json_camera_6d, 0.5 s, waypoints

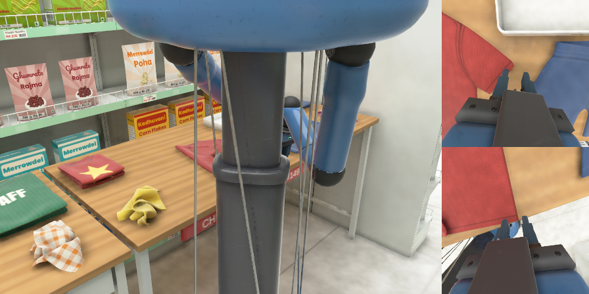R 232 46 1423, -7 86 51, 84 -22 50, 30. L 135 -78 1712, -10 83 55, 84 -23 50, 30. Base. Camera 1454, -1 -92 -40
{"right": {"position": [0.232, 0.046, 1.423], "rotation": [-0.541, -0.461, 0.703, 0.838, -0.224, 0.498], "gripper": 0.030}, "left": {"position": [0.135, -0.078, 1.712], "rotation": [-0.538, -0.507, 0.674, 0.837, -0.226, 0.498], "gripper": 0.030}, "base": [0.000, 0.000, 0.000]}

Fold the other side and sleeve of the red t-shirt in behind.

{"right": {"position": [0.223, 0.066, 1.435], "rotation": [-0.567, -0.428, 0.704, 0.822, -0.237, 0.518], "gripper": 0.030}, "left": {"position": [0.111, -0.059, 1.726], "rotation": [-0.568, -0.474, 0.673, 0.818, -0.238, 0.523], "gripper": 0.030}, "base": [0.000, 0.000, 0.000]}
